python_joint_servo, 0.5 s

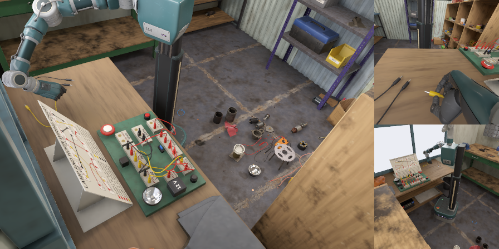R joints 77 46 -111 59 126 -95 -105, 432 -323 829, -40 -23 -89, -50 86 0, 1, tips 17 35 106, 18 57 108, 7 45 64, -10 43 57, -22 42 51. Torso joints 726. Base. Camera 1112 546 1791, -64 -19 -74, -43 89 14
arm.servo_j([1.336, 0.810, -1.942, 1.038, 2.193, -1.661, -1.835])
arm.gripper.move(0.001)
arm.move_thumb(0.017, 0.035, 0.106)
arm.move_index(0.018, 0.057, 0.108)
arm.move_middle(0.007, 0.045, 0.064)
arm.move_ring(-0.010, 0.043, 0.057)
arm.move_little(-0.022, 0.042, 0.051)
torso.move(0.726)
base.move(0.000, 0.000, 0.000)

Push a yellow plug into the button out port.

arm.servo_j([1.453, 0.848, -1.935, 1.097, 2.213, -1.775, -1.732])
arm.gripper.move(0.000)
arm.move_thumb(0.018, 0.038, 0.105)
arm.move_index(0.019, 0.053, 0.106)
arm.move_little(-0.022, 0.042, 0.052)
torso.move(0.728)
